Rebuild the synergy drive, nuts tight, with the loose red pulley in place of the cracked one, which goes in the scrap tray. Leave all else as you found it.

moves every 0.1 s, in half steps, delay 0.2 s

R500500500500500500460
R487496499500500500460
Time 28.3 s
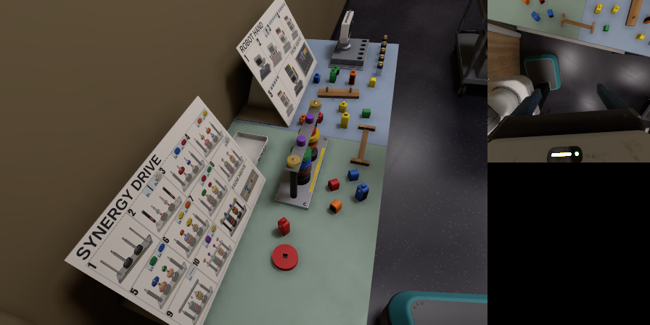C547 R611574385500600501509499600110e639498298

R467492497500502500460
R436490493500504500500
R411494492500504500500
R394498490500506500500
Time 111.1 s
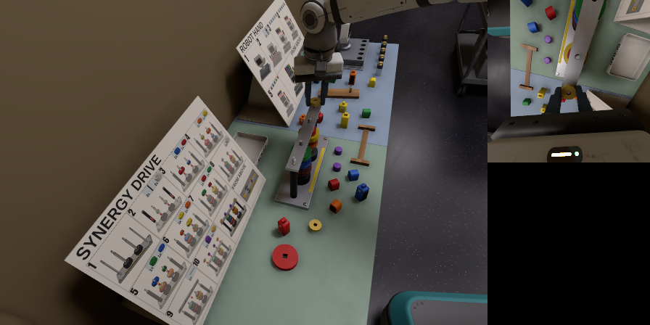C547 R530619412499600500400499504027e590533346

R521462523500528500500
R540478546500552500500
R552508564500578500500
R552536564500596500500
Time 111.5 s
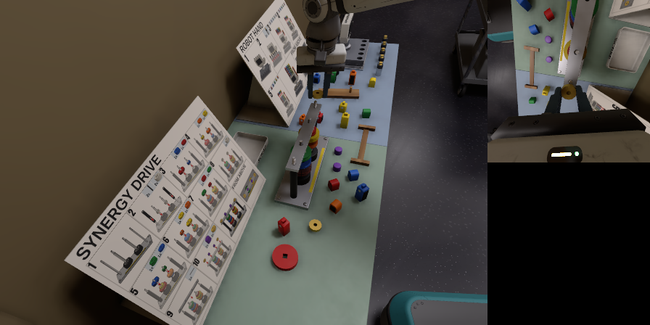C547 R534613416499600500403499522027e593532347

R544562552500606500500
R532574539500608500500
R524582525500608500500
R516586519500608500500
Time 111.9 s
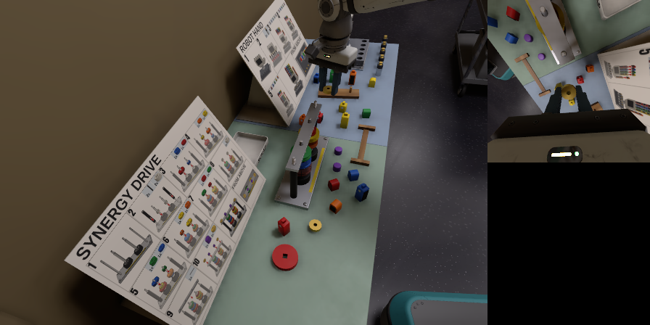C547 R543624427499600500440499580027e595538355

R512594513500606500500
R507598509500602500500
R505594504500586500500
R501582503500564500500
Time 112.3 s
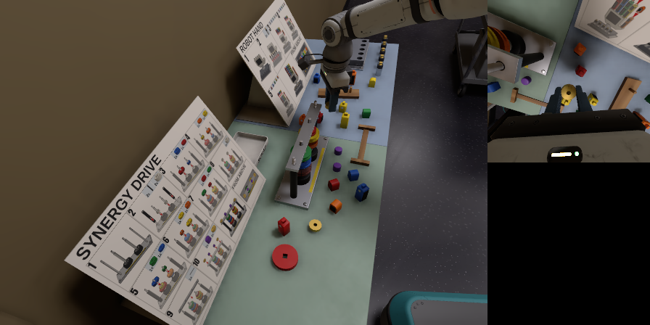C547 R546642430499600500508500600027e594545360

R500560500500536500500
R500538500500514500519
R501516498
hold
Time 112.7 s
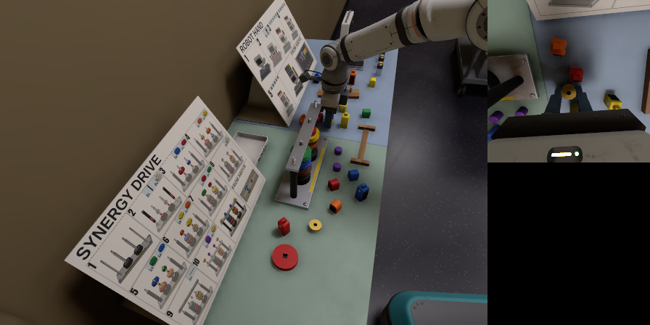C547 R546655430499600500538500593027e592552363

R500502500
hold
hold
hold
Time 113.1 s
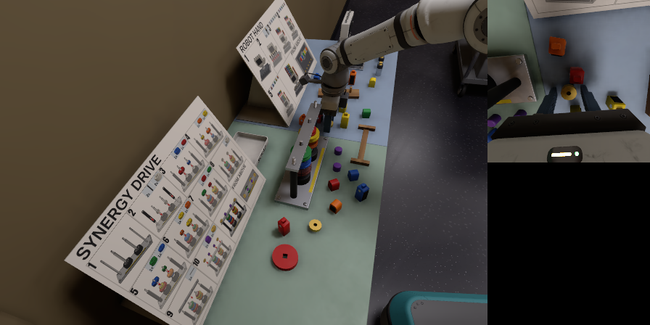C547 R546656430499600500538500593046e592552364

hold
R500478500500502500500
R500454500500506500500
R500422500500518500500
R500404500500534500500
R498390499500548500500
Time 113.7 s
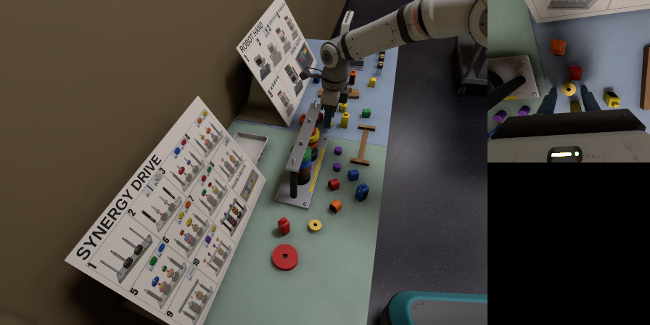C547 R546648430499600500542500591046e593548362

R497388492500558500500
R487390478500566500500
R479398461500570500500
R466416439498574499500
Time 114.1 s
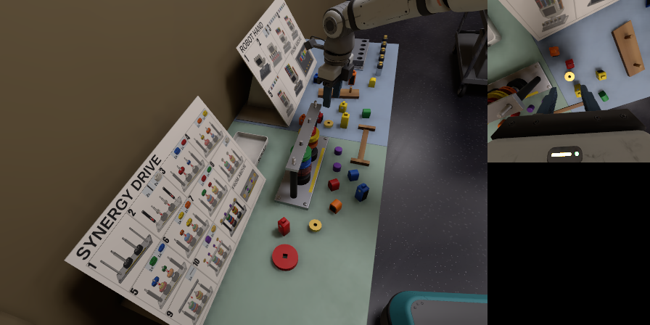C547 R545626428498600501573501568046e596538356

R457438424498576499500
R447462412498576499500
R444480404500574500500
R443492401500572500500
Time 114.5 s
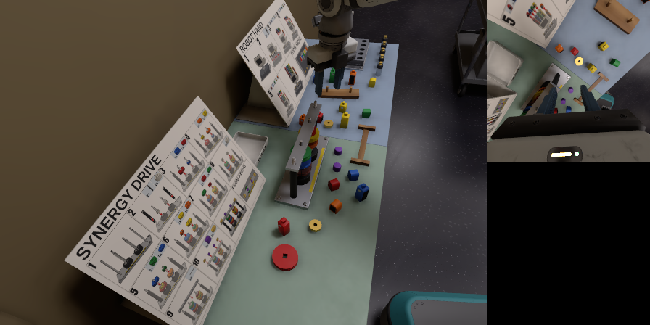C547 R537613414499600501597501523046e595529346

R443498401500566500500
R446508405500558500500
R451520413500548500500
R466540439499532502500
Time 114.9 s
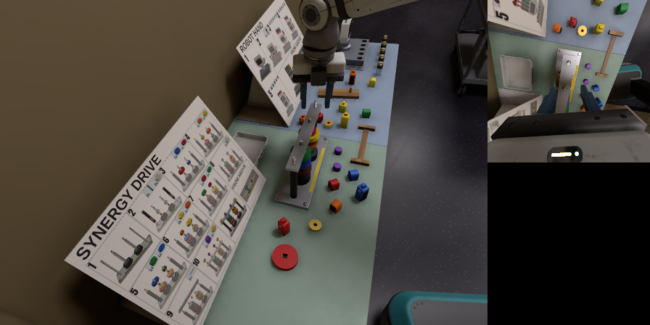C547 R525612395499600501598501478046e591525336

R482554469497518501500
R495556491
R498544499500502500460
R500524500500500500460
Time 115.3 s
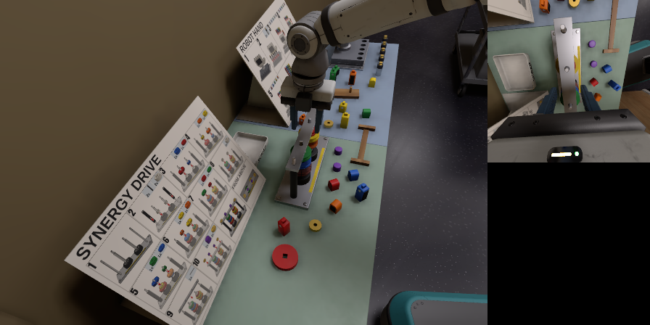C547 R520622387499600500593501463046e587526334

R503508499500500500460
R502500501500500500464
hold
hold
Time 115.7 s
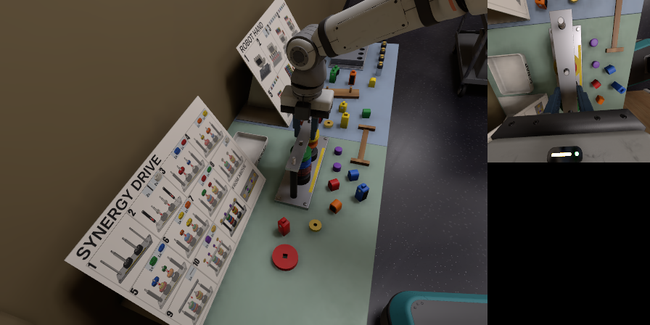C547 R520625387499600501593501462030e586527334

R500500500
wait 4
R500502500
hold
hold
R500482500
R502464501
R509448504
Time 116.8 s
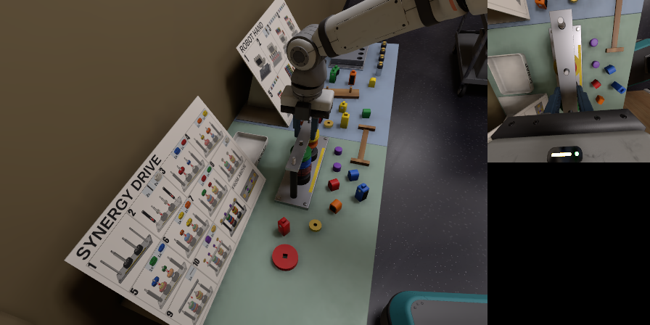C547 R520625387499600501593501462029e586527334

R524448510
R557464523500496500500
R593478536500494500500
R609500540500490500500
